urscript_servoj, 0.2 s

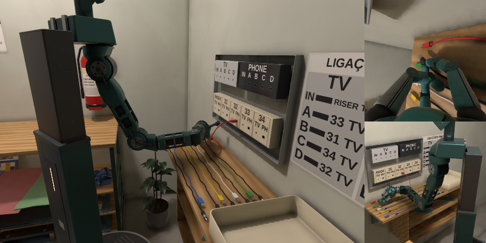R joints 46 16 81 92 -65 96, 570 -208 43, 77 27 -57, -54 -19 -82, 17, tips 0 29 106, 9 5 151, -9 5 150. Torso joints 651. Base. Camera -421 -826 493, 75 60 -30, 63 -78 1
servoj([0.8026, 0.2846, 1.4190, 1.6037, -1.1297, 1.6739])
rq_move(226)
set_thumb([0.000, 0.029, 0.106])
set_index([0.009, 0.005, 0.151])
set_middle([-0.009, 0.005, 0.150])
set_torso([0.651])
set_base([0.000, 0.000, 0.0000])

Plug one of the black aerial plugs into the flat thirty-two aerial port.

servoj([0.8105, 0.2484, 1.5018, 1.5856, -1.1361, 1.7285])
rq_move(253)
set_index([0.003, 0.004, 0.148])
set_middle([-0.003, 0.001, 0.147])
set_base([0.000, 0.000, 0.0003])
